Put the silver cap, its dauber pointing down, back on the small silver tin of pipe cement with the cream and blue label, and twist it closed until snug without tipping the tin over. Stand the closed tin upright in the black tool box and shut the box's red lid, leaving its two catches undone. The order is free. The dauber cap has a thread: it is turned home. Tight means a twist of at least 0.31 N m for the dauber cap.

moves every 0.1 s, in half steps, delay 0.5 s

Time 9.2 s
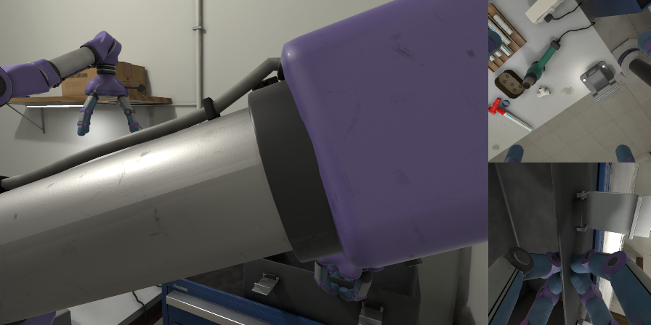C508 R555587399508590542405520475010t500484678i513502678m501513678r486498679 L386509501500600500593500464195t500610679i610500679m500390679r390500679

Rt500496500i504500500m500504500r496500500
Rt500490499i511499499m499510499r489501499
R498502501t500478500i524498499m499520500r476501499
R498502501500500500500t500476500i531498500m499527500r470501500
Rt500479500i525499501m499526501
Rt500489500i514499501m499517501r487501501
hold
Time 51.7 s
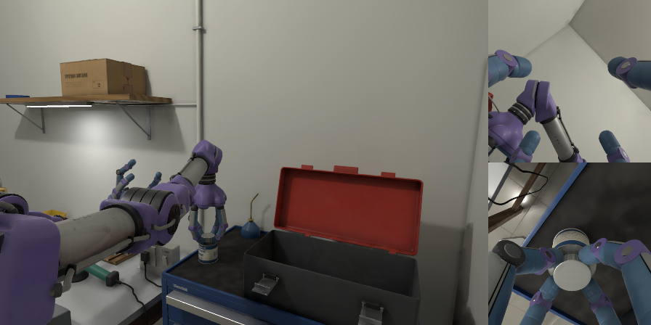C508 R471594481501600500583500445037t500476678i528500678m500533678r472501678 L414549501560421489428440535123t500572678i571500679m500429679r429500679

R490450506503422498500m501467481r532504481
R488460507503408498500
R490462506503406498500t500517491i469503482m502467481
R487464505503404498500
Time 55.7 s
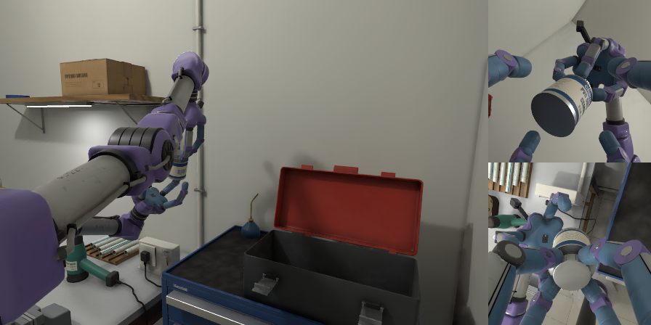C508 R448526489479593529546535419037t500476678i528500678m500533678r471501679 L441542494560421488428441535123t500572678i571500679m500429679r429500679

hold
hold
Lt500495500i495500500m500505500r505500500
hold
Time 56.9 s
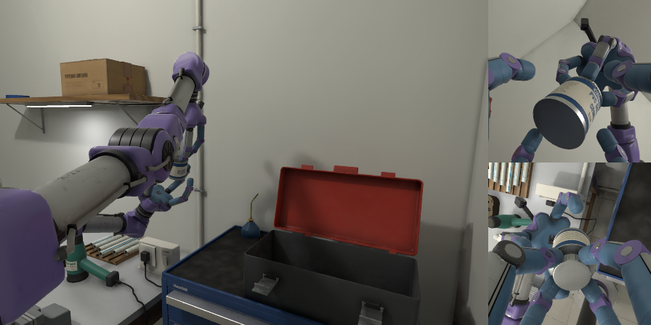C508 R448526489479593529546535418037t500476678i528500678m500533678r471501679 L443541494560421489428440535109t500564679i564500679m500436679r436500679

Lt500496500i495500500m500505500r505500500
Lt500496500i495500500m500505500r505500500
Lt500496500i495500500m500505500r505500500
Lt500496500i495500500m500505500r505500500
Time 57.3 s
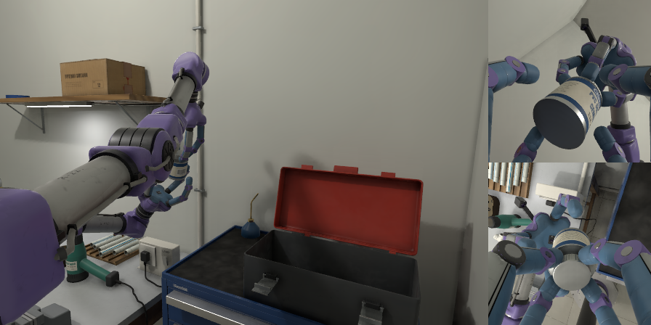C508 R448526489479593529546535418037t500476678i528500678m500533678r471501679 L443541494560421489428440535098t500559679i559500679m500441679r441500679

Lt500496500i495500500m500505500r505500500
Lt500496500i495500500m500505500r505500500
Lt500496500i495500500m500505500r505500500
Rt500514493i469506482m500465479r533505480 Lt500496500i495500500m500505500r505500500
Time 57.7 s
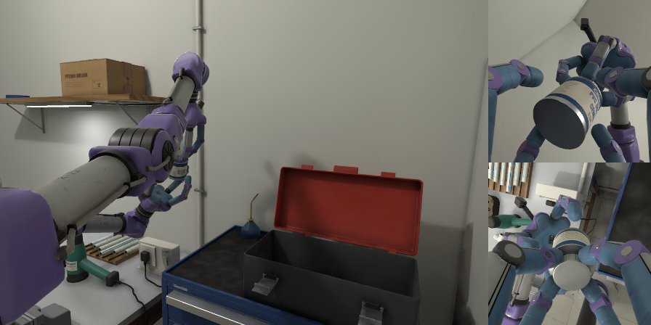C508 R448526489479593529546535418037t500476678i528500678m500533678r471501679 L443541494560421489428440535087t500554679i553500679m500447679r447500679

Lt500496500i495500500m500505500r505500500
Lt500496500i495500500m500501500r505500500
Lt500496500i495500500m500499500r505500500
Lt500496500i495500500r499500500
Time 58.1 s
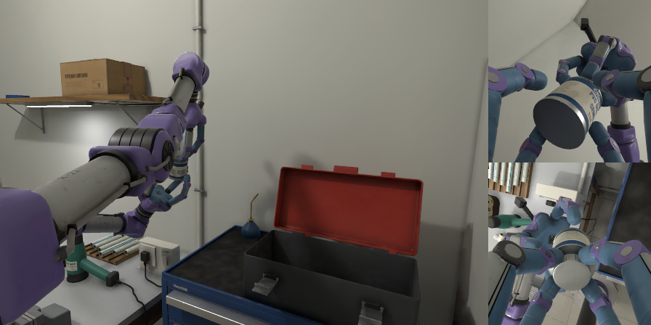C508 R448526489479593529546535418037t500476678i528500678m500533678r471501679 L443541494560421489428440535077t500549679i548500679m500452679r453500679

Lt500496500i495500500r499500500
Lt500496500i495500500
Lt500496500i495500500
Lt500496501i501500500
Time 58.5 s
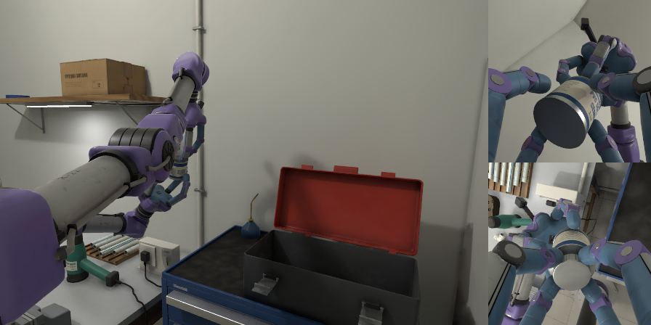C508 R448526489479593529546535419038t500476678i528501678m500533678r471501679 L443541494560421489428440535070t500544678i542500679m500454679r457500679

Lt500496501i501500500
Lt500496500
Lt500499499i497500499m500502499r502500499
Lt500491496i486500495m500514496r514500495
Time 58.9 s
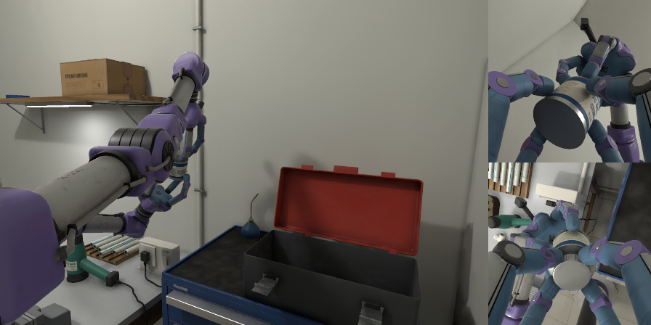C508 R448526489479593529546535419038t500476678i528501678m500533678r471501679 L443541494560421489428440535065t500538678i537500679m500453679r455500679

Lt500483492i474500488m500526490r526500489
Lt500478489i468500484m500533486r533500485
hold
hold
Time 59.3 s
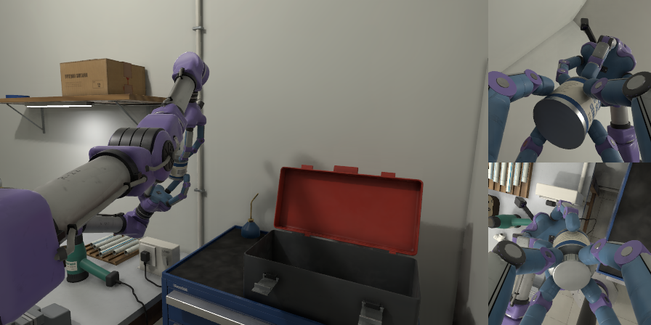C508 R448526489479593529546535418038t500476678i528501678m500533678r471501679 L443541494560421489428440535063t500536679i538500679m500453679r455500679

Li471499485
hold
hold
hold
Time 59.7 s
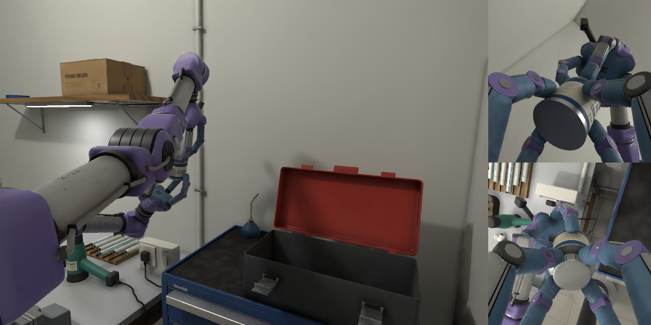C508 R448526489479593528546535419038t500476678i528501679m500533678r472501679 L443541494560421489428441535058t500534678i535501678m500456678r458500678

hold
hold
hold
hold
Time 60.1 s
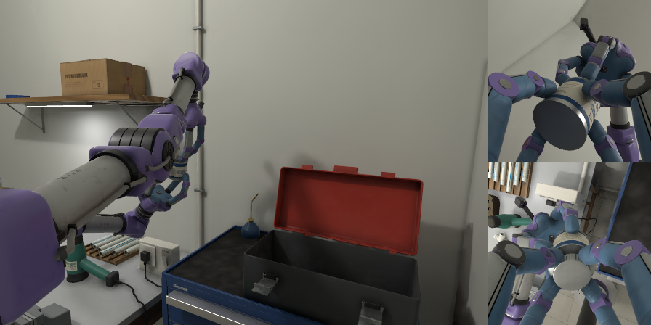C508 R448526489479593528546535419038t500476678i528501679m500533678r472501679 L443541493560421489428441535058t500534678i535500678m500456678r458500678

hold
hold
hold
Rt500513494r532505481
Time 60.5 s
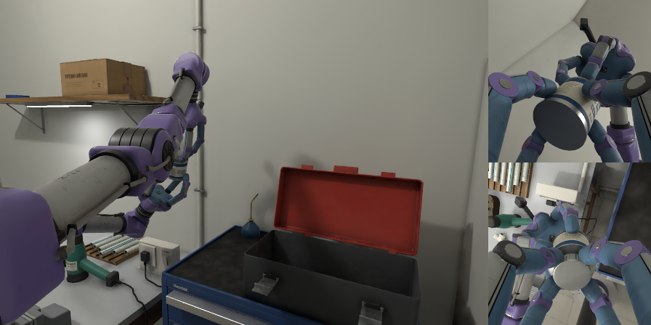C508 R448526489479593528546535419038t500476678i528501679m500533678r472501679 L443541493560421489428441535058t500534678i535500678m500456678r458500678

hold
hold
hold
hold
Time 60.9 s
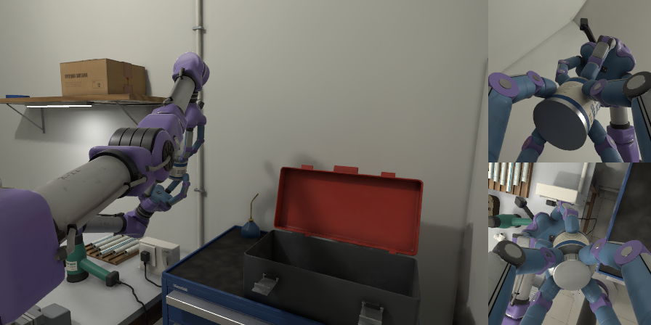C508 R448526489479593528546535419038t500476678i528501679m500533678r472501679 L443541493560421489428441535058t500534678i535500678m500456678r458500678

R500498500493530508500
R500498500486562517500
R500498500482576521500
R497498499483576523500
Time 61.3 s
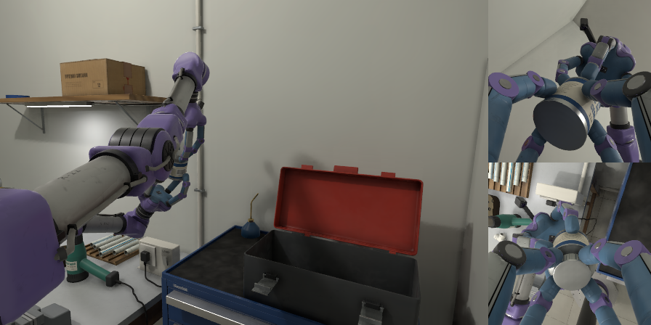C508 R448526489479593529546535419038t500475678i528501679m500533678r471501679 L443541493560421489428441535058t500534678i535500678m500456678r458500678

R497498499483576523500
R498498501484572520500
R497498499489544513500i469508481r532505481
R497498499497516506500
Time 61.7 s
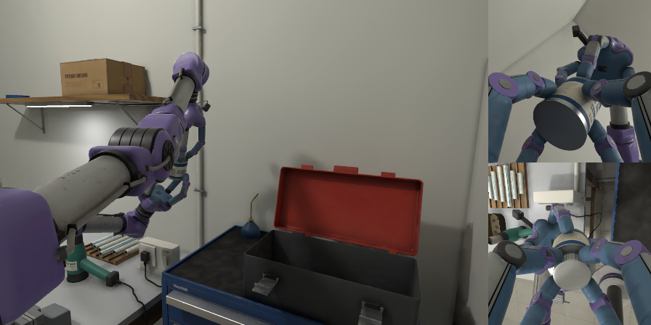C508 R448526489479594528511531406038t500475679i528500679m500532678r472501679 L443541493560420489428441535058t500534678i535500678m499456678r458500678

hold
hold
hold
R497498499495524507500
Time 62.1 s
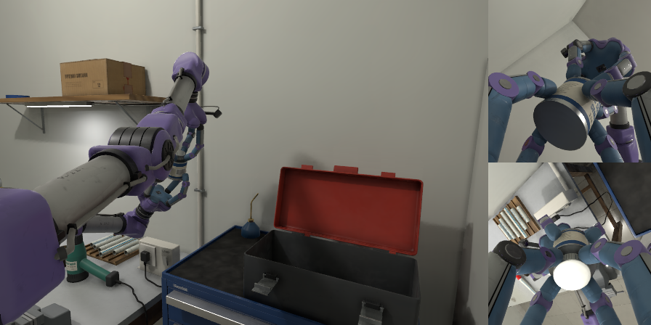C508 R448526489479594528462519409038t500475679i528500679m501532678r472501679 L443540494559420489427441535058t500534678i535500678m499456678r457500678

R497498499490548515500
R496498500487558519500
R496498500487558519500
R496498500487558519500
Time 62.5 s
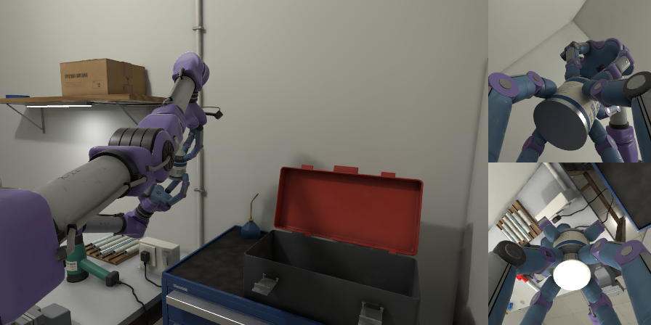C508 R448526489479594528461519410038t500475679i528500679m501532678r472501679 L443540493559420489428441535058t500534678i535500678m499456678r457500678

R496498500487554519500
R497498502492536511500
hold
Ri468510481m497465479r531503481
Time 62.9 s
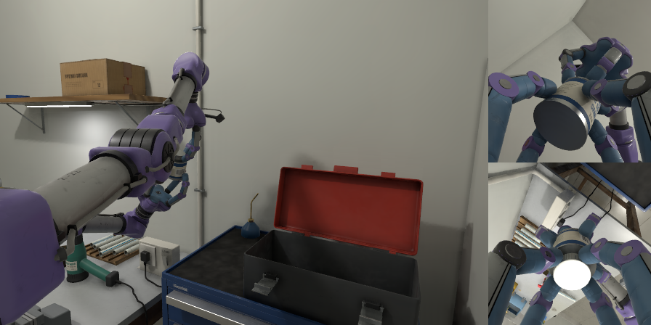C508 R448526489480594529424504435038t500475679i528500679m501532678r472501679 L443540494559420489427441535058t500534678i535500678m499457678r458501678

hold
R496498500501500502500
hold
hold
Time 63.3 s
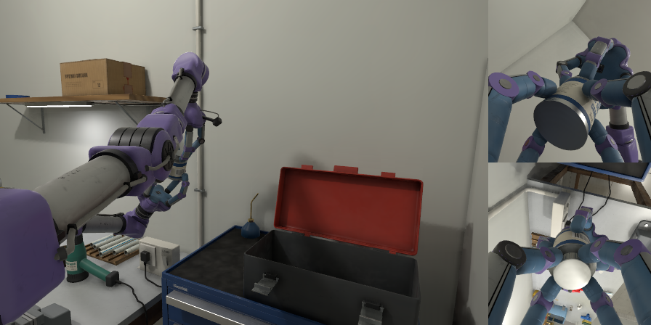C508 R448526489480594528412496452038t500475679i529499679m502532678r472501679 L443540494559420489428441536058t500534678i535500678m499457678r458501678

R497498502496522509500i468511481m497466480
R497498502491548517500
R497496502487558519500
R497496502487560519500
